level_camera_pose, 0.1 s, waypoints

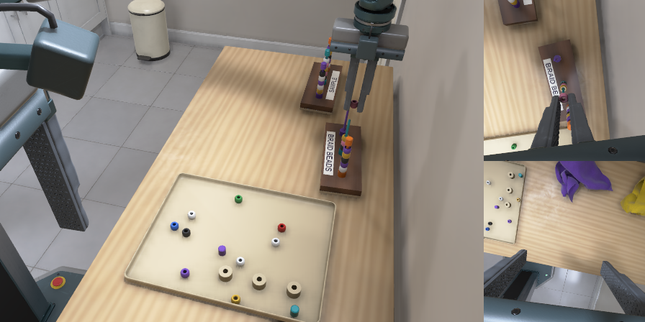R -161 286 171, 0 100 0, -18 0 -98, 128. L 229 495 713, 0 100 0, 96 0 -27, 15. Base. Camera 655, 0 68 74, 100 0 0
R460572293500600500482500402128 L557624428500600500596500473015 B500500500

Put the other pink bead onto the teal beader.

L556631427500600500596500472000
